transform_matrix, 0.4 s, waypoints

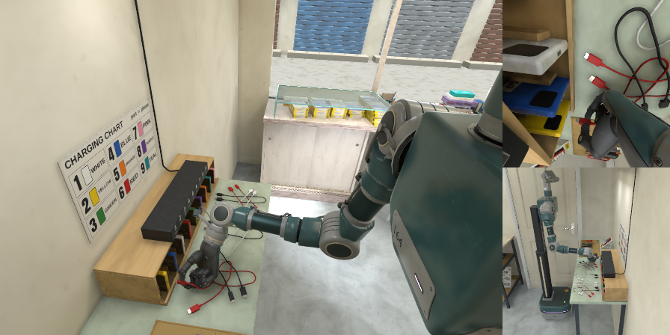R 515 -157 52, 52 84 -14, -20 -4 -98, 2, tips 17 34 106, 18 57 108, 7 45 65, -10 43 57, -21 41 52. Base. Camera 291 280 731, 9 -84 -54, -99 -12 3
matrix: 0.833 -0.198 0.517 0.515 -0.534 -0.043 0.845 -0.157 -0.145 -0.979 -0.141 0.052; gripper: 0.002; thumb: 0.017 0.034 0.106; index: 0.018 0.057 0.108; middle: 0.007 0.045 0.065; ring: -0.010 0.043 0.057; little: -0.021 0.041 0.052
base: 0.000 0.000 0.000

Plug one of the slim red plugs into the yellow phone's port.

matrix: 0.829 -0.199 0.523 0.520 -0.539 -0.032 0.842 -0.156 -0.151 -0.979 -0.134 0.050; gripper: 0.000; thumb: 0.017 0.037 0.105; index: 0.019 0.053 0.106; middle: 0.007 0.045 0.064; little: -0.022 0.041 0.052
